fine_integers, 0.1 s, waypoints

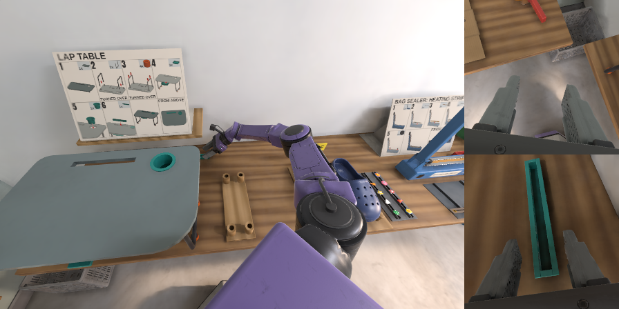R 644 -377 43, 48 62 -62, 79 -61 0, 50. L 339 474 401, 52 23 -82, 42 -91 1, 50. Base. Head -44 47. Camera 109 -55 678, 49 -47 -73, -69 -72 0
64446,-37690,4261,-22644,-11053,-11027,4958,33941,47444,40075,-28257,-6249,-8815,4965,0,0,0,-7662,8187

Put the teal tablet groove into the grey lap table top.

64670,-37418,3092,-22770,-11021,-10995,4958,33853,47398,40104,-28256,-6189,-8714,4965,-3,1,14,-7647,8187
